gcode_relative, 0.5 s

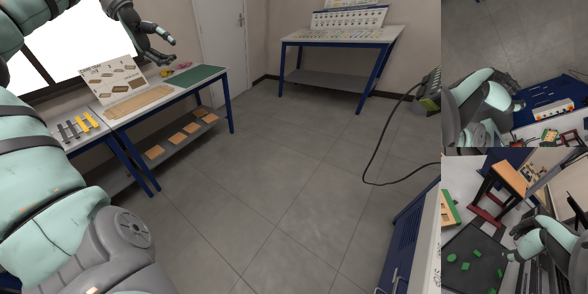R 448 -656 222, 0 0 -100, 99 -15 0, 32, tips 13 17 104, 20 61 105, 5 62 105. L 400 479 421, 43 -81 -41, 20 -36 91, 21, tips 13 -23 104, 21 -56 105, 6 -56 105. Base. Head 46 33. Camera 167 63 498, 46 60 -65, 70 -70 -15

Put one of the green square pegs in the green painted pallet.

T1 G91 G1 X-0.3 Y0.0 Z0.2
T2 G91 G1 X-0.1 Y0.2 Z0.0 A0.0 B0.0 C0.0 S20.6
M100 (base) -1.6 -7.6 2.0
